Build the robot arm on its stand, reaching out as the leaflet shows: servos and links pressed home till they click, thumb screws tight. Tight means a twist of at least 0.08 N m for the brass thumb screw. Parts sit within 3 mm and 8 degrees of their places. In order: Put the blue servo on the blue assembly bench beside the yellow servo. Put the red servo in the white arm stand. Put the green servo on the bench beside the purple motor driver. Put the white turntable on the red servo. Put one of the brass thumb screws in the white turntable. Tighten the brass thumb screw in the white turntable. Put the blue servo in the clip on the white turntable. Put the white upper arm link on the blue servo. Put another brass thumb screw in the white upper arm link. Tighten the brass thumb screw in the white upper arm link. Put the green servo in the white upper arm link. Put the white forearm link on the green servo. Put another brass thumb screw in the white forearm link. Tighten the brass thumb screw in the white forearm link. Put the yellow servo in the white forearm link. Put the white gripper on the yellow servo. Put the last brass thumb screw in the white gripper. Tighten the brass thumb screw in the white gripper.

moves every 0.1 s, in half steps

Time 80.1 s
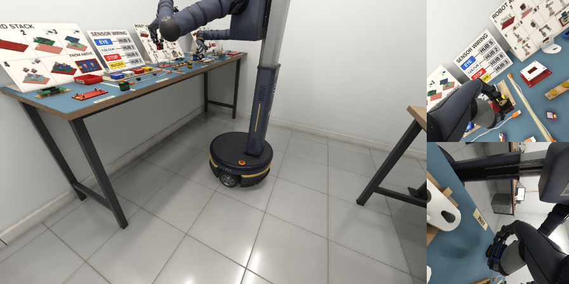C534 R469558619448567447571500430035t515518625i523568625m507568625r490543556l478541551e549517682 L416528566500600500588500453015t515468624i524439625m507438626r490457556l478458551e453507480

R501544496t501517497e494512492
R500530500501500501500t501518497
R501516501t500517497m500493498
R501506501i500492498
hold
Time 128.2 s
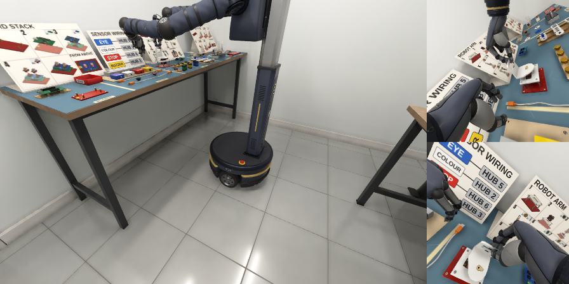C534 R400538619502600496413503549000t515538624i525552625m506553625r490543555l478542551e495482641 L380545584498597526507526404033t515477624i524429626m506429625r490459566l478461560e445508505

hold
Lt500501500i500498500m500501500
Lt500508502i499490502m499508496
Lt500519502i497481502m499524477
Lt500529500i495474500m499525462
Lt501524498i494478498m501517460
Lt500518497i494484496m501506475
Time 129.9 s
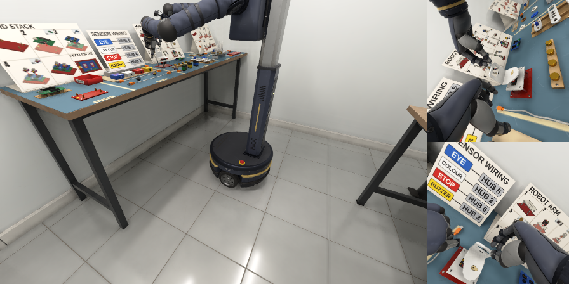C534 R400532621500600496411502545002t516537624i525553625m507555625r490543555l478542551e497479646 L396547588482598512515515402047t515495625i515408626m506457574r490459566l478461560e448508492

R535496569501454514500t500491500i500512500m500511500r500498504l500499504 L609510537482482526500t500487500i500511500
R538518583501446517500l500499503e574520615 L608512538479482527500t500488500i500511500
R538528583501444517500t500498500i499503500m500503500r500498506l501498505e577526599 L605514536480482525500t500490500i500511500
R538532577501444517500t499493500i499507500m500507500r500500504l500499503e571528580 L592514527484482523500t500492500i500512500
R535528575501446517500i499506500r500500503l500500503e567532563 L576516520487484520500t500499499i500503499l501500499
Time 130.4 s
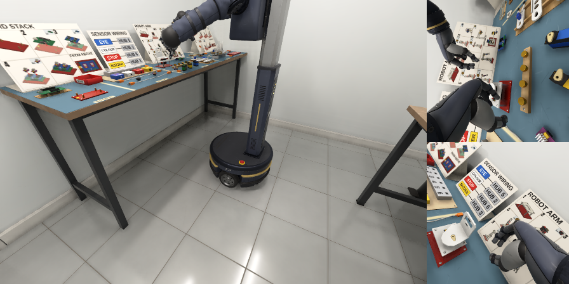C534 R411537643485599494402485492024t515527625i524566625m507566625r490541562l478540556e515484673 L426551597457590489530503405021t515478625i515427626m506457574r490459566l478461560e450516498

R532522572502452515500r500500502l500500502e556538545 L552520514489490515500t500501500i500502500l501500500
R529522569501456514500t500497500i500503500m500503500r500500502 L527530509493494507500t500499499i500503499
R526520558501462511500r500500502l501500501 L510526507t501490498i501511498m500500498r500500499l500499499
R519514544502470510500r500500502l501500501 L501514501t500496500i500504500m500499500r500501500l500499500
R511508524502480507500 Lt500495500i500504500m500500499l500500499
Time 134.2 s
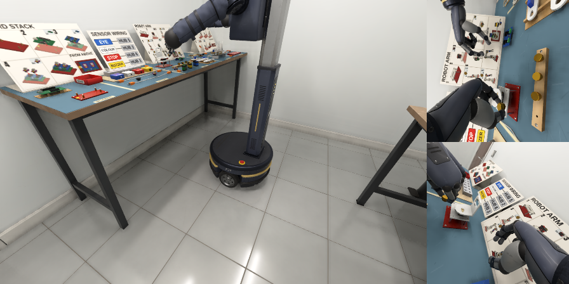C534 R417541659476596488414474457033t515523625i524571625m507571625r490541566l478539560e527496680 L421548606454587480540500408005t516467624i516439624m506456563r490459557l478459551e449518514

L439460544500488500500t502483494i502517494r500499499
L448478537500490500500
L460498529500494500500
L478512515500496503500
L493518505
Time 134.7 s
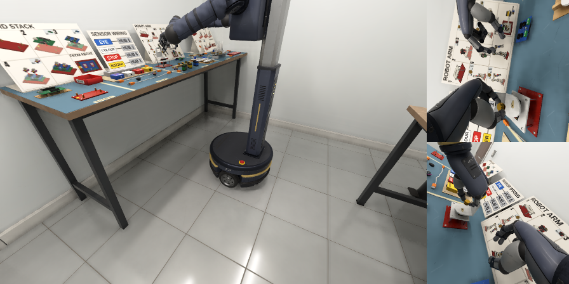C534 R417542659476596488414474457033t515523625i524571625m507571625r490541566l478539560e527496680 L409545615456586476547499412005t516467623i515438624m506455563r490458556l478458551e448514526

L501514501e500500497
L500508500
hold
L500504500
hold
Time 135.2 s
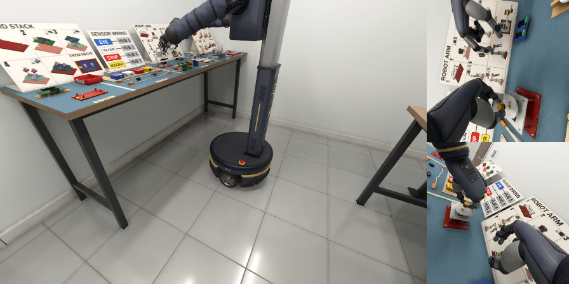C534 R417542659476596488414474457033t515523625i524571625m507571625r490541566l478539560e527496680 L409547615455586476547500412005t516467623i515438624m506455563r490458556l478458551e448514526

hold
hold
L501506499
L503514497
L503514497
L501508499500502500500
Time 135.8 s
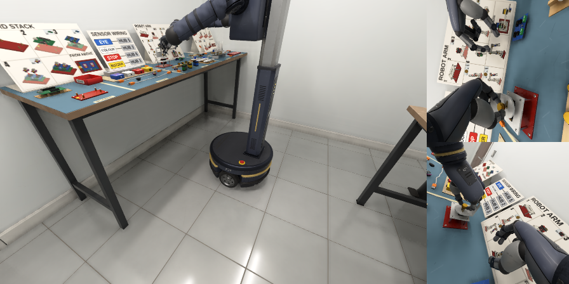C534 R417542659476596488414474457033t515523625i524571625m507571625r490541566l478539560e527496680 L409549615455586476547500412005t516467623i515438624m506455563r490458556l478458551e448515525

L500506500
L501506501
L501506501
L500506500
hold
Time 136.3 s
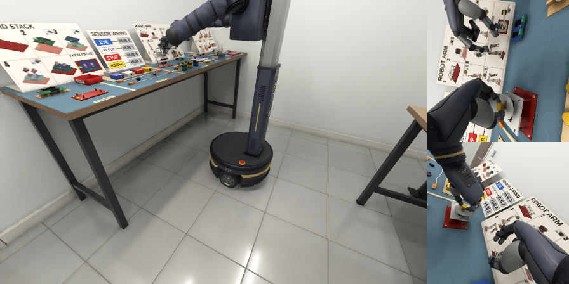C534 R417541659476596488414474457033t515523625i524571625m507571625r490541566l478539560e527496680 L409550615455586477546500411005t515467623i515438624m506455563r490458556l478458551e449516525

hold
L499500499500500497500
L499496499503500494500
hold
L501498501
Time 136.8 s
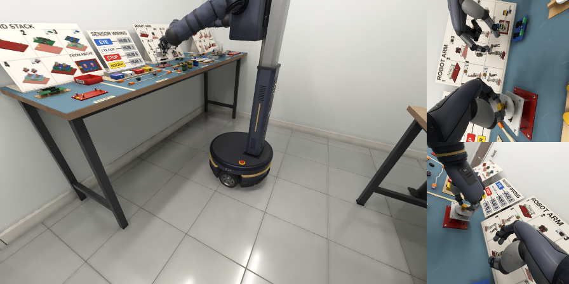C534 R417542659477596488414474457033t515523625i524571625m507571625r490541566l478539560e527496680 L409550615457588478546500411005t515467623i515438624m506455563r490458556l478458551e448516525

L501500501
L501502501
L501504499
Lt501484494i503516494r500499499
L501500496
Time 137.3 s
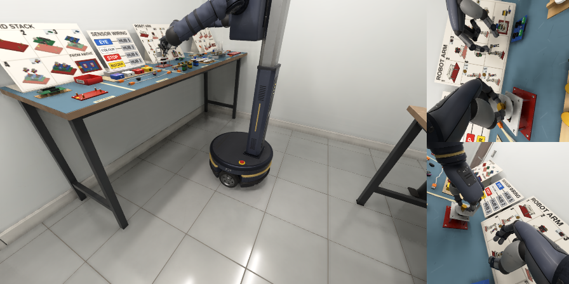C534 R417542659476596488414474457033t515523625i524571625m507571625r490541566l478539560e527496680 L409550615457588478546500411005t515467623i516438624m506455563r490458556l478458551e449516525

hold
L501500499t502483494i503518493
L500502500
hold
R499500499500498500500 L501502499
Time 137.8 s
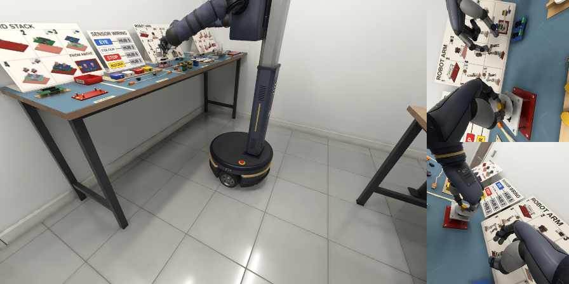C534 R417541659476596488414474457033t515523625i524571625m507571625r490541566l478539560e527496680 L409550615457587478546500411005t515467623i516438624m506455563r490457556l478458551e449516525

R499500499
hold
R501498501 L500500500
hold
hold
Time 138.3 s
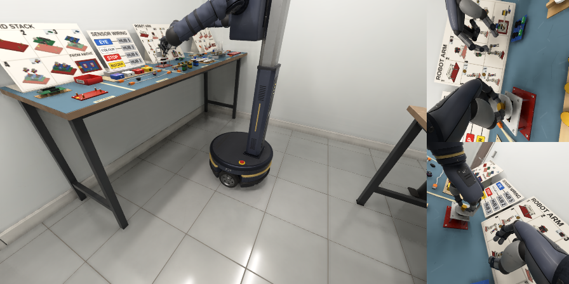C534 R417541659477596488414474456033t515523625i524571625m507571625r490541566l478539560e526496680 L409551615457588478546500411005t515467623i516438624m506455563r490457556l478458551e449516525

L500502500
L501504499500506500500
L501504496499544499500
L502504491499584499500t502481494i503519493
L502504489501590499500
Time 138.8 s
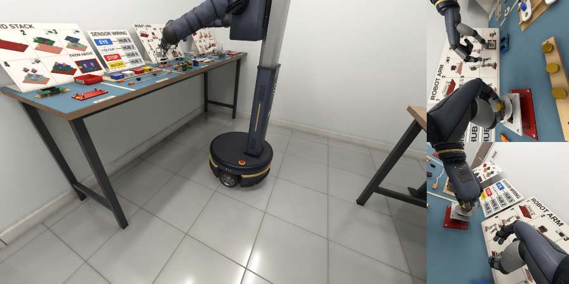C534 R417541659477596488414474456033t515523625i524571625m507571625r490541566l478539560e526496680 L409551614452587496507499400005t514467623i516438624m506455563r490457556l478458551e447514516

L500504492501578499500
L498504493501572499500
L498504493501570499500t503483494i503517494
L495504493501568499500
L494504495501568499500t503485495i502515495
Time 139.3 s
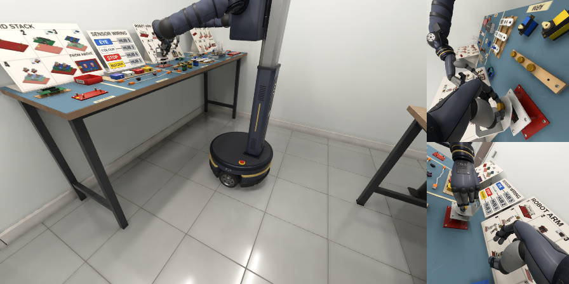C534 R417541659477596488414474456033t515523625i524571625m507571625r490541566l478539560e526496680 L409551614460587528443500418005t514467624i516438624m506455563r490457556l478458551e444507510

L496504496501570499500
L494504497500572500500
L493504496500574500500t502486495
L494504500500570500500t502489497i502511497
L499504501500542497500t500497499i500504499
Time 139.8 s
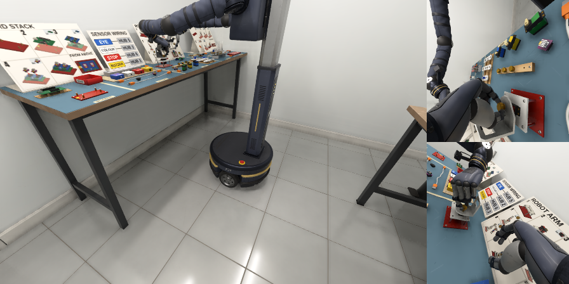C534 R417541659477596488414474456033t515523625i524571625m507571625r490541566l478539560e526496680 L409551614485587547405501468005t516467624i516438625m506455563r490457556l478458551e444504528

L501504501499508499500t500501500i500499500
L503504503497470500500t499502500i500498500
L506504503497440500500t499503500i500496500e500522419
L506500503500426500500
L507498504501426501500
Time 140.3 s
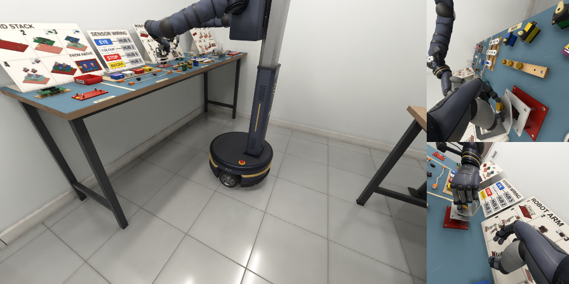C534 R417541659477596488414474456033t515523625i524571625m507571625r490541566l478539560e526496680 L409551614469588537423500436011t514471624i515435625m506455563r490457556l478458551e444507517

L507498504501428501500t500502500m500500502r500501501l500501501
L507498507500428500500m500501505r500501502e505508467
R500500500 L506498505500430500500t501502500i500499500m500500506r500502506l501502505e515532492
L503498506501428501500r500501504l501501504e519542509
L500498506501426501500t501501501i500498501m500501506r500501508l501501507
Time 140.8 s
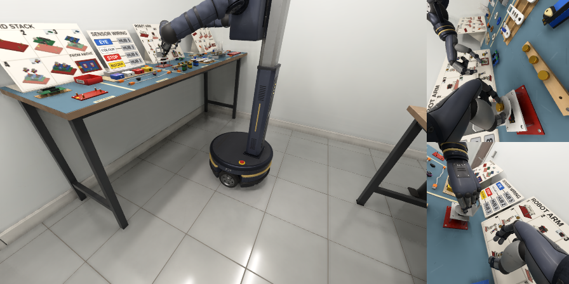C534 R417541659477596488414474456033t515523625i524571625m507571625r490541566l478539560e526496680 L409551614452588509480499402014t515473624i515433625m506456568r490459560l479460555e447512511

L500498508500420500500t500497501i500502501m500501506
R500500500 L498498509499406501500i500503500
L498498509499416501500t500495500i500506500
L500498506499456501500t500496499i500504499
R501500501 L501500499499510501500t501488497i501512497m500500498r500500498l500500499
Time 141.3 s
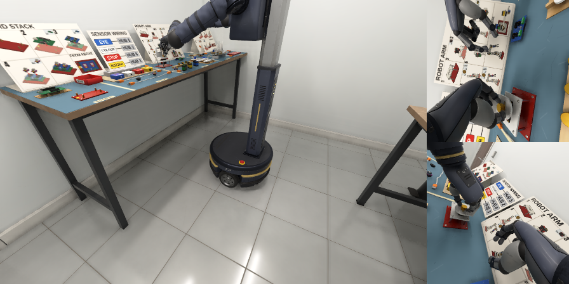C534 R417541660477596488414474456033t515523625i524571625m507571625r490541566l478539560e526496680 L409551615457587478546500411008t515470625i516437625m506457574r490460566l479461559e451519525

L501502493499564501500t502480493i503518493m500500497r500500497l500500497
L502502489500592500500t501482494i502515495m500500497
L499502489501588499500m500500497r500500497
L497502492501576499500t501485495m500500497r500500497l501499498
L495502493500572500500t500486496m500500497l501499498
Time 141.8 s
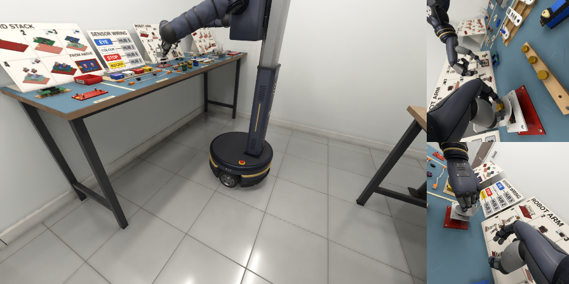C534 R417541659477596488414474456033t515523625i524571625m507571625r490541566l478539560e527496680 L410551614453587514471500404004t516467624i515438625m507457569r490460561l479460556e447512510

L494502495500572500500t500487496m500500497r500500497l501499498
L494502495501572499500i503513495m500500497l500500498
L493502496501574499500t500488496i502512496m500500497r500499497l500500498
L493502496501576499500t500489496i502511496m500500497l500500498
L491502498501578499500t499488496i501512496m500500497l500499498
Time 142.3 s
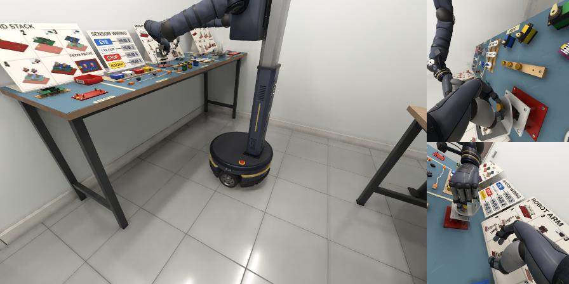C534 R417541659477596488414474456033t515523625i524571625m507571625r490541566l478539560e527496680 L409551613473587541417500445004t516467623i516438625m507457565r491459558l479460552e445509517

L493502499501574499500t499490497i501511497
L497500503501548499500t500497499i501504499m500500501l500500501
L502500504501514499500t500501500i501500500r500500501
L503500506500474500500t500502500i501498500
L506500505497440500500t499503500i500497500
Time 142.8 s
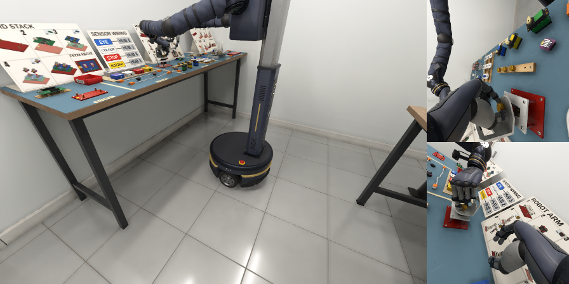C534 R417541660477596488414474456033t515523625i524571625m507571625r490541566l478539560e526496680 L409551614478587544410500455008t516469624i516436625m507457565r491459558l479459553e444506526

L507498504499424499500i500497500e503520413
L507498504500424500500i500499500
L507498504500426500500t500502500i500499500m500500502r500501502l500500501
L506500505501426499500t499503500i499499500m500500505r500500503l501502503e510516471
R499500499 L503500506501428499500i499498500m500500506r500500504e514526491
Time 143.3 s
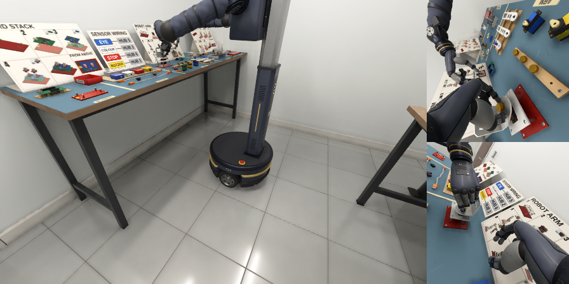C534 R417541660477596488414474456033t515523625i524571625m507571625r490541566l478539560e527496680 L409551614455587518462500408012t516473624i516434625m507457569r491459561l479461555e446510510

L503500506500428500500t499502501m499500506r499500504l501502503
L502498507499426501500t500500501i500500501m499500505r499501505l500500504
L500498508499418501500t500496500i500503500
R501500501 L498500509499404501500t500495500i500504500
L498500509499420501500t500497500
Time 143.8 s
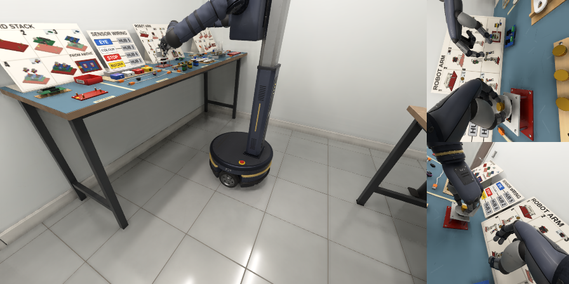C534 R417541659477596488414474456033t515523625i524571625m507571625r490541566l478539560e526496680 L410551615455587482537500407009t515470624i516435625m506457574r490460566l479461559e449518520

L499498504499460501500t501491498i501509498m500500499r500500499l500500499
L500500500t500498500i500502500m500499500r500499500l500500501
Lt501492498i501507498m500500499r500500499l500500499
Lt501484495i502516495m500500497r500500497l501499498
R501500501 Lt502480492i503521492
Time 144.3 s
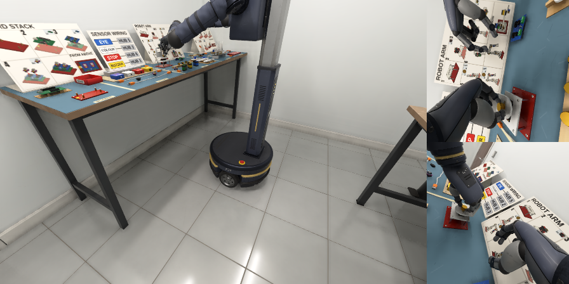C534 R417541659477596488414474456033t515523625i524571625m507571625r490541566l478539560e526496680 L409551615457587477546500411005t516467624i516438625m506457572r490460564l479461558e451519526

Lt501482494i503519493m500500497r500500497l501499497
L500500497500526500500t501483494i503517494m500500497r500500497
L501502493500570500500t501484495m500500497l500500498
L501502490501592499500t501485495i502514495m500500497r500500497l500500498
L498502490501586499500t501486496i502512496m500500497l500500498
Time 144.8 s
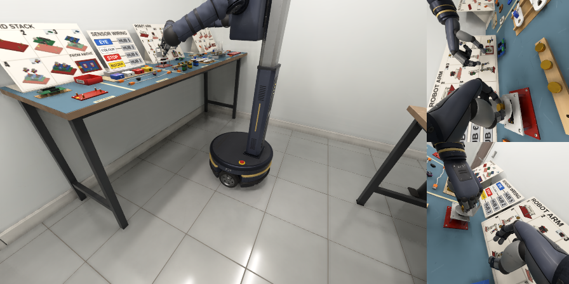C534 R417541659477596488414474456033t515523625i524571625m507571625r490541566l478539560e527496680 L410551614451587501497499400005t516467624i516439625m506456568r490460560l479460554e448516515

L497502492501576499500t501488496m500500497r500499497l500499498
L495504493501572499500t500488497i502511497m500500497l500499498
L494504495501572499500t500489497m500500497r500499498l500499498
L494502495501572499500m500499498r500499498l500499498
L493504496501572499500i501510497m500499498
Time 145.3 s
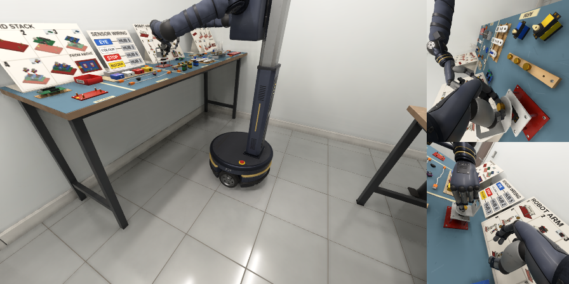C534 R417541659476596488414474456033t515523625i524571625m507571625r490541566l478539560e527496680 L409551614463587532434500425005t516467624i516438625m506456564r490459557l478458551e445509511

L491504498501574499500t499491498i501510497r500499499
L493504499501578499500t499492498i501509497m500499499r500498499
L493504502501572499500t499495499i501506498r500499500
L497502503501544499500t500498499i500502499
L502502504500510500500t500501500i500499500m500501501r500501500
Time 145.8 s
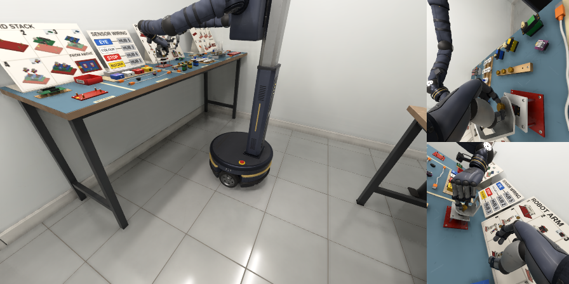C534 R417542659477596488414474456033t515523625i524571625m507571625r490541566l478539560e526496680 L409551613486587548405501470007t516468624i515438625m506455562r490458556l478458551e444505530

L504502504499470501500t500502500i500498500r500501500
L506502505497440500500t500503500i500497500
L507500504499428499500t500503500i500496500e504520418
L507498504500424500500i500497500
L507498504500424500500t500502500m500500501r500501502l500501501
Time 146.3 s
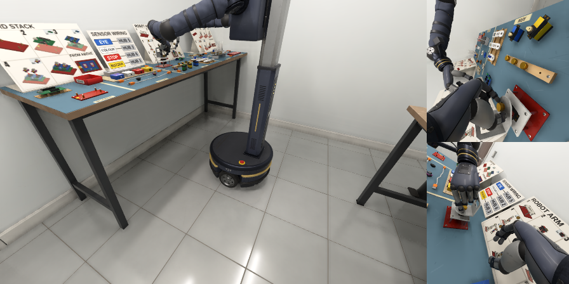C534 R417541659477596488414474456033t515523625i524571625m507571625r490541566l478539560e527496680 L409551614462587530438499421012t516472624i515433625m506456563r490458556l478458551e445509513

R500500500 L507500504500426500500m500501506e510516468
L506500505501428501500t500502500i500499500m500500506r500501506l501502505e515528489
L503500508501428501500t499501500m500500504l501501503
L502498507500428500500t499499500i499500500m500500506r500500507l501501507
R500500500 L500498508500418500500t499496500i499503500
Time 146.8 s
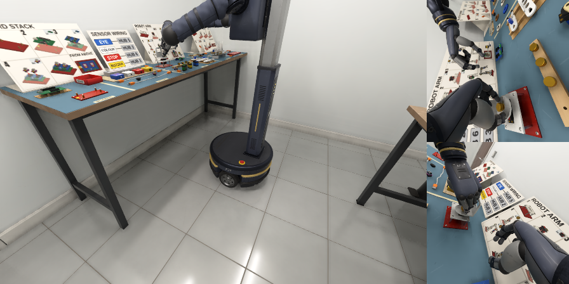C534 R417542659477596488414474456033t515523625i524571625m507571625r490541566l478539560e526496680 L409551614451587498503500400013t515473624i515432625m506457571r490460564l479461557e448515512

L498500511499404501500
L498498509499420501500t500496500i500504500
L499498504499460501500i500504500
R501500501 L501500499499514501500t501497499i501504499
L502502491500568500500t501487496i502512496m500500498r500500498l500500498
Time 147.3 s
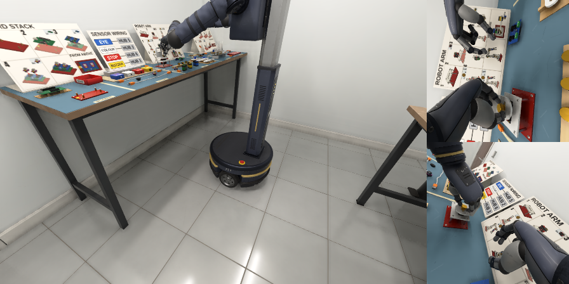C534 R417542660477596488414474456033t515523625i524571625m507571625r490541566l478539560e526496680 L410551615455587480540500408008t515470624i515437625m506457574r490460566l479461559e451519523

R500498497 L502504489500592500500t502478492i503520492m500500497r500500497
L499502489500588500500t502477492i503521492m500500497l501500497
L497500492501578499500t502477491i504522491m500500497r500500497
L495500493501572499500t502477491i504523490m500500497r500500497l501499498
L494500495501572499500t502477491i504521491m500500497l500500498
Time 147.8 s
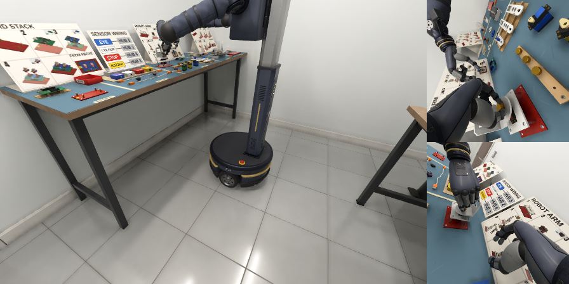C534 R417541659477596488414474456033t515523625i524571625m507571625r490541566l478539560e527496680 L409551614455587521457500410003t515467624i521441624m507457569r491460561l479460556e446511509

L493500496501572499500t502480493i502519493m500500497r500500497l500500498
L496502496501572499500t502478492m500500497l500500498
L493500499500574500500t503479492i500517493m500500497r500500497l500499498
L492502500500578500500t503482494i501516494m500500497l500499498
L493502502501572499500t501488496i500511496
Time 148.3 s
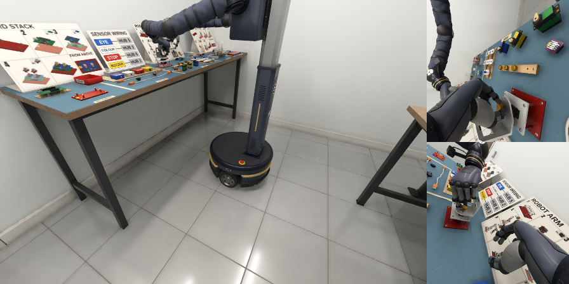C534 R417541659477596488414474456033t515523625i524571625m507571625r490541566l478539560e527496680 L409551613477587544412500453003t516466624i516440625m507457565r491460558l479459553e444507522

L497500503501544499500t500496499i501504499m500500501r500500501l500501500
L500500506500510500500t499501500i501500500l500501501
L503502506499470501500t499502500i501498500
L506502505497436500500t499503500i501497500
L509500505499424499500t499503500i501497500e504522415
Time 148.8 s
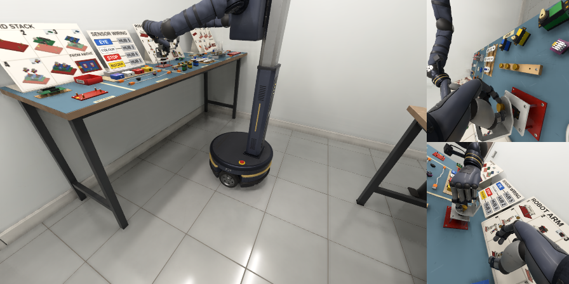C534 R417541659477596488414474456033t515523625i524571625m507571625r490541566l478539560e527496680 L409551614471587539419500441009t516470624i518437625m507457566r491460559l479460553e445508521

L506498505500424500500
L506500505500426500500i500499500
R500500500 L506500505501426499500t499502500m500500501r500500501l500500501e511518473
L505500507501428499500t500502500i499500500m500500502r500500502e514528494
L503500508500428500500i499499500m500500503l500500502e512526511
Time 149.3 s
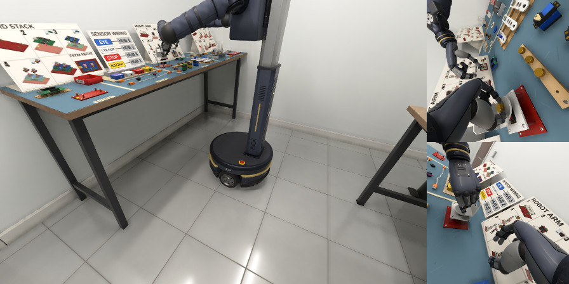C534 R417541659477596488414474456033t515523625i524571625m507571625r490541566l478539560e526496680 L410551614453588512476500403012t515473624i518435625m507457567r491460560l478460554e446512510

L500498508499426501500t500498501i497499501m500500508r499500506l501501506e511526529
L498498509499416501500t500496501i498501501
L498500509499404501500t500496500i499502500
L499498507499424501500l500500501
L500498503499464501500t500492498i501508498m500500499r500500499l500499499
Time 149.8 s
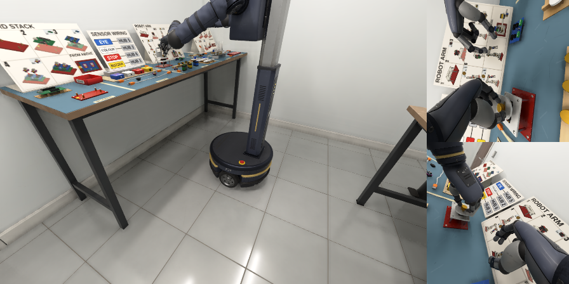C534 R417542659477596488414474456033t515523625i524571625m507571625r490541566l478539560e526496680 L410551615456587478545500411008t515470624i516436625m507457574r490460566l479461560e451520524

R500500500 L500500500t501486496i502513496m500500497r500500497l500500497
Lt502479493i503519493
Lt502478492i503519492m500500497r500500497l501500497
Lt501481493i502518493m500500497r500500497l501499497
Lt501483494i502516494m500500497
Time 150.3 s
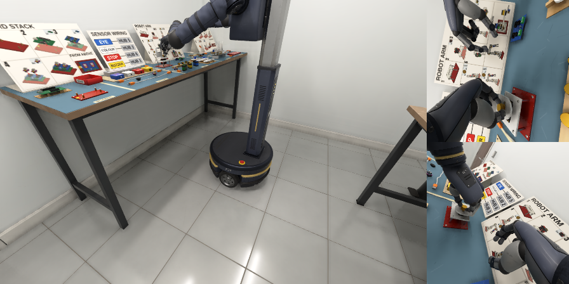C534 R417542659477596488414474456033t515523625i524571625m507571625r490541566l478539560e526496680 L410551615457587477546500411004t516467624i516439624m507457570r490460562l479461556e451520526

L501502496500530500500i502515495m500500497r500500497l500500498
L502502491500574500500t501484495i502514496m500500497r500499497l500500498
L501502490501592499500t501485495i502513496m500500497l500500498
L498502490501586499500t501486496i502512496m500500497r500499498l500499498
L497504492501576499500t501489497i502510497m500500497r500499498
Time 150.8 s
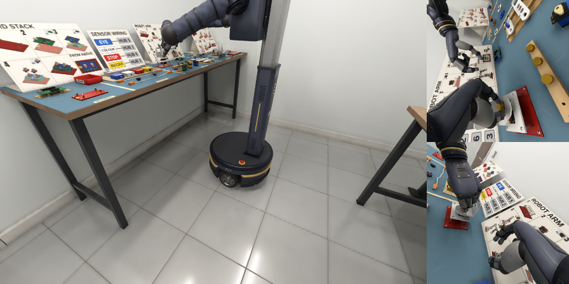C534 R417541659477596488414474456033t515523625i524571625m507571625r490541566l478539560e526496680 L410551614451587505488499401004t516467624i516439625m507456566r490459558l479460553e447514512

L495504493501572499500t500491498i501508498l500499499
L494504495501572499500t500492498i501507498m500499498r500499499l500499499
L493504496501572499500t500492498i501506498r500499499
L493504496501572499500t500494498i501505498
L491504498501576499500t499495499i501505499r500499500
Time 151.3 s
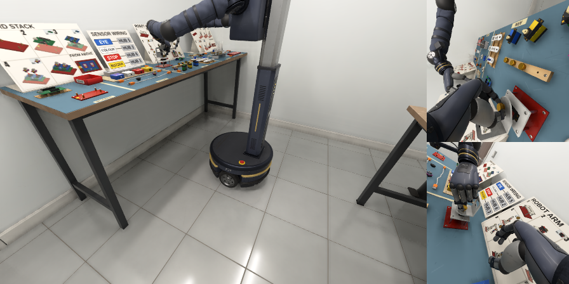C534 R417541659476596488414474456033t515523625i524571625m507571625r490541566l478539560e526496680 L409551613468587538424500435005t516467624i516438625m507455563r490458556l478459551e445510514

L492504500501578499500i501506498m500500501l501500501
L493504502501570499500
L497502503500542500500t500499499i500502499m500500501l500500501
L502502504500506500500t500501500i500499500m500500499r500500499l500500499
L503502506499466499500t500502500i500497500m500500499
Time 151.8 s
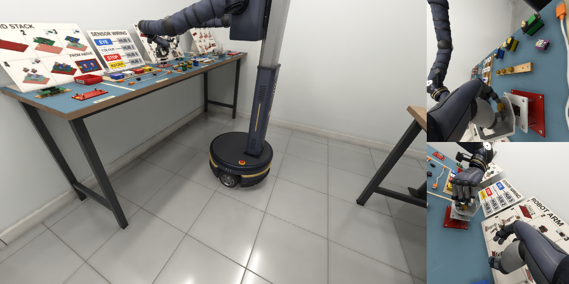C534 R417542659477596488414474456033t515523625i524571625m507571625r490541566l478539560e526496680 L409551613485587548405501469007t517469624i516438625m507455564r490457557l478459552e444505529

L504500504497436500500t500503500i500496500
L507500504499426501500e504518415
L509498502500426500500t500503500m500500501r500501501l500500501
L507500504501426499500t499502500m500501505r500503503l500501501
R500500500 L506500505500426500500t499502500i499499500m500502507r500502506l500502505e510518471
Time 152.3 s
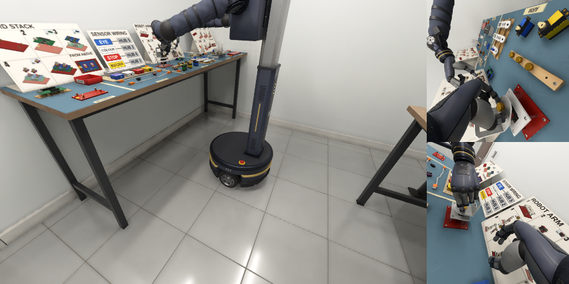C534 R417541659477596488414474456033t515523625i524571625m507571625r490541566l478539560e526496680 L409551614457587524451500413012t516473624i516434625m507456566r490459558l478459552e445509511

L506500505500428500500m499501507r500501504l500501503e514528494
L505498507501428501500m499500506r500500503l501502504e513528509
L503498508501428501500t500498500m499499505r500500505l501501505
L499498510500416500500t499496500i500503500
R500500500 L496500510497402500500
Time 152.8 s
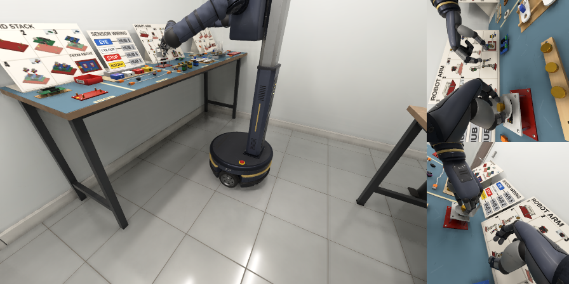C534 R417541659477596488414474456033t515523625i524571625m507571625r490541566l478539560e526496680 L409551615453587489523500403011t515471624i515434625m506457574r490460565l479462559e449517516

L498498509499424501500t500496500
R501500501 L502498504499466501500i500503500
L501502496499520501500t500501500
L501504490500572500500i500503501
L501504487500592500500t501491497i501506498m500500499r500500499l500499499
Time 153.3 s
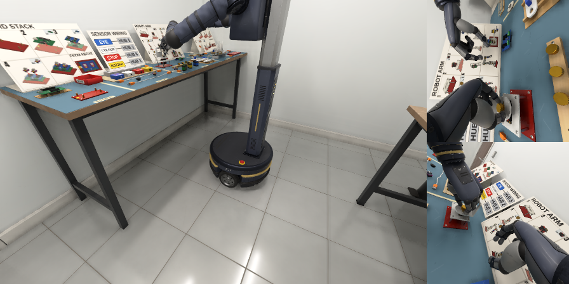C534 R417541659477596488414474456033t515523625i524571625m507571625r490541566l478539560e527496680 L410551615452587489522500402009t515471624i515437625m506456574r490460566l479461560e450519518

L499500489500586500500t502480494i503516494m500500497r500500497l500500498
L500500492500576497500t503475491i504521491l501500497
L500500494501572499500t502480494i503520493m500500497r500500497l501499497
R501500501 L497500494501572499500t502477492i503522491m500500497r500500497l501499497
L497500494501572499500i503521492m500500497
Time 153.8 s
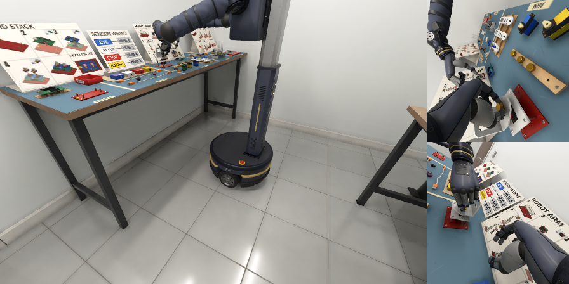C534 R417541659477596488414474456033t515523625i524571625m507571625r490541566l478539560e527496680 L409551614457587524450500413004t515467624i515438625m506456570r491460562l479460556e446510510

L496500496501574499500t502480493i503519493m500500497r500500497l500500498
L494500497501576499500t502483494i503516494m500500497l500500498
L496500499500576500500t501486495i502514495m500500497r499500497l500500498
L497500500500568500500t501490497i502509497r500500499
L499498501500540500500t500497499i500503499m500500501r500500501l500500501
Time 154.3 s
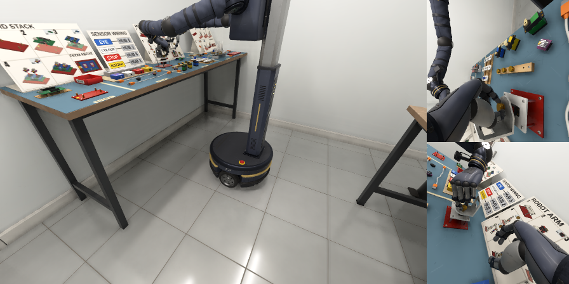C534 R417542659477597488414474456033t515523625i524571625m507571625r490541566l478539560e527496680 L409551613485587548405501468005t516467624i516438625m506456566r490460558l479460553e444506528

L501498501500506500500t500501500i500499500m500500502
L506500503497466500500t499501500i499497500
L507500504497434500500t499502500i500496500
L507500504499424501500t500502500e504522415
L507500504500424500500i500499500e504508430
